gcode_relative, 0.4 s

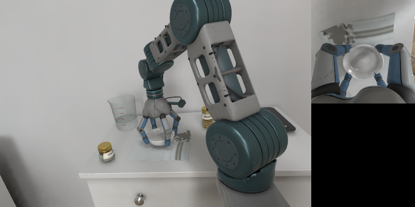R 555 -162 39, 0 0 -100, 26 97 0, 94, tips 0 -56 157, 57 0 157, 0 57 157, -58 0 157. Camera 5 216 418, 77 -53 -35, -60 -79 -13

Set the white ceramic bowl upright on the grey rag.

G91 G1 X-0.4 Y0.7 Z-10.2 A0.0 B0.0 C0.0 S79.8
